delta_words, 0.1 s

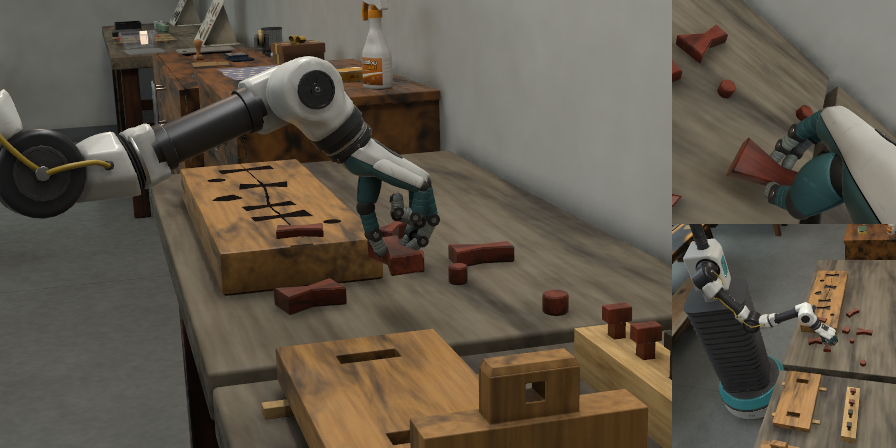R 58 350 1284, 1 100 0, 98 -1 22, 19, tips 15 27 125, 24 60 126, 7 61 125, -10 41 59, -21 40 54. Base. Camera 443, -1 24 97, 100 5 0

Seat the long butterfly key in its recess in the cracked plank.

R left 15 up 28 away 44 ccw 13 close 15t501510498i499494498m500496499r500501498l500501498 B500500500
